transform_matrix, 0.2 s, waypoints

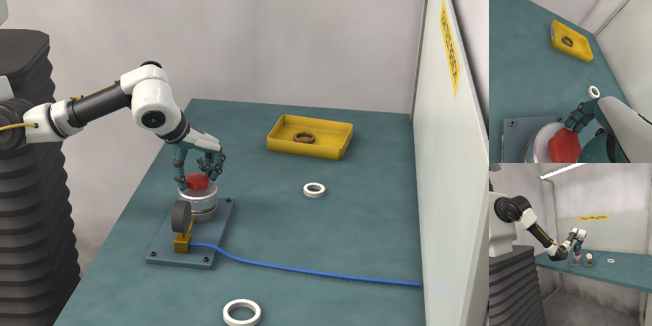R 535 -268 951, 0 -2 -100, 72 69 -1, 56, tips 15 11 124, 24 82 126, 6 82 125, -10 40 66, -22 40 59. Base. Camera 698 -1535 1679, -5 88 -48, 100 5 0
matrix: -0.691 0.722 0.003 0.535 0.722 0.691 -0.016 -0.268 -0.014 -0.009 -1.000 0.951; gripper: 0.056; thumb: 0.015 0.011 0.124; index: 0.024 0.082 0.126; middle: 0.006 0.082 0.125; ring: -0.010 0.040 0.066; little: -0.022 0.040 0.059
base: 0.000 0.000 0.000

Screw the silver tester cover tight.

matrix: -0.976 -0.217 0.002 0.536 -0.217 0.976 -0.005 -0.268 -0.001 -0.005 -1.000 0.951; thumb: 0.015 0.012 0.124; index: 0.024 0.083 0.126; ring: -0.010 0.041 0.065
